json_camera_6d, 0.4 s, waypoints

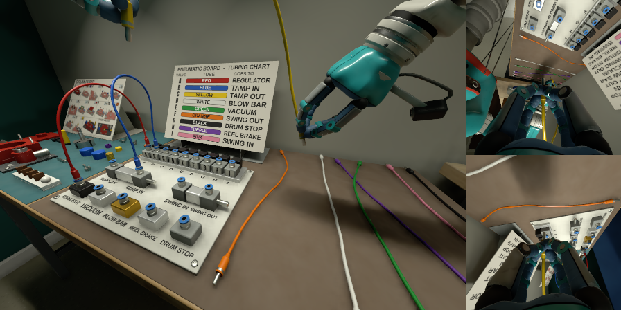R 138 -47 281, -41 63 65, -91 -25 -33, 2, tips 0 -2 122, 7 0 124, 0 13 123, -12 0 123. L -132 -166 175, 56 75 36, -60 7 80, 5, tips 0 4 121, 6 0 122, 0 -14 121, -14 0 121. Base. Head 0 25. Camera 249, 0 -91 -42
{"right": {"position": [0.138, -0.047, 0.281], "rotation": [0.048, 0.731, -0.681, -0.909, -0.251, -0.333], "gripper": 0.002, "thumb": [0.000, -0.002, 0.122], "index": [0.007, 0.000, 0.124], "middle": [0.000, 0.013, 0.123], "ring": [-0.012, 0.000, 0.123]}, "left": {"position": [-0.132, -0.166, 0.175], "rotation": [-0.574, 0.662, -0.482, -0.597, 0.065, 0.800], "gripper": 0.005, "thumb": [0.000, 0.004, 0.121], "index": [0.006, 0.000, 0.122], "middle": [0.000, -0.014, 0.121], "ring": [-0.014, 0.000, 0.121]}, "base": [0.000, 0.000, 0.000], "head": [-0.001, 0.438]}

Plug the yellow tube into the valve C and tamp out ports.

{"right": {"position": [0.138, -0.047, 0.281], "rotation": [0.048, 0.731, -0.681, -0.909, -0.251, -0.333], "gripper": 0.000, "thumb": [0.000, 0.006, 0.116], "index": [-0.011, 0.000, 0.112], "middle": [0.003, -0.003, 0.114], "ring": [0.004, 0.000, 0.114]}, "left": {"position": [-0.132, -0.166, 0.175], "rotation": [-0.574, 0.662, -0.483, -0.597, 0.065, 0.799], "gripper": 0.000, "thumb": [0.000, -0.005, 0.116], "index": [-0.009, 0.000, 0.112], "middle": [0.000, -0.001, 0.114], "ring": [-0.002, 0.000, 0.115]}, "base": [0.011, -0.006, 0.168], "head": [-0.001, 0.438]}
